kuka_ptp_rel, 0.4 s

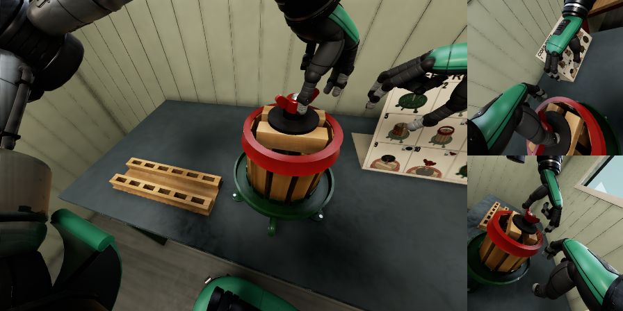R joints 84 59 -50 106 112 -65 -29, 520 -125 278, 10 29 -95, 31 90 31, 61, tips 15 9 124, 24 85 126, 6 85 126, -10 40 66, -21 39 60. L joints 128 39 -87 113 88 -74 49, 481 10 311, 0 -1 -100, -87 49 0, 78, tips 15 0 125, 24 -93 126, 6 -93 126, -10 -40 66, -21 -39 59. Torso joints 165. Base. Camera 177 35 465, 60 32 -74, 38 -92 -9

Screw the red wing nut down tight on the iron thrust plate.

R: PTP_REL {A1 -0.17, A2 0.03, A3 -0.08, A4 0.08, A5 -0.06, A6 0.14, A7 -0.05}
R: GRIP(61.2)
L: PTP_REL {A1 3.31, A2 -2.71, A3 -3.16, A4 0.46, A5 -4.26, A6 -6.81, A7 17.83}
L: GRIP(78.5)
SET_torso({t1 1.1})
